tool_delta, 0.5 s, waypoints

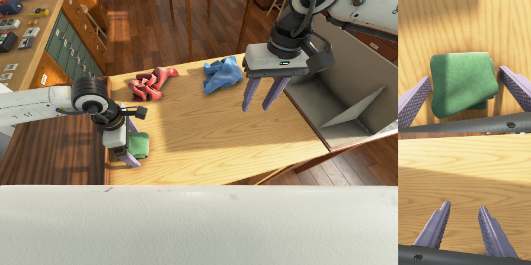R 161 335 283, 0 100 0, -100 0 -8, 49. L -227 496 226, 0 100 0, 22 0 -98, 120. Base. Head 0 60. Camera 513, 0 87 50, 100 0 0

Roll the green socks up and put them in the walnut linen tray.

R500500499 L500500508500500500490 B500500500
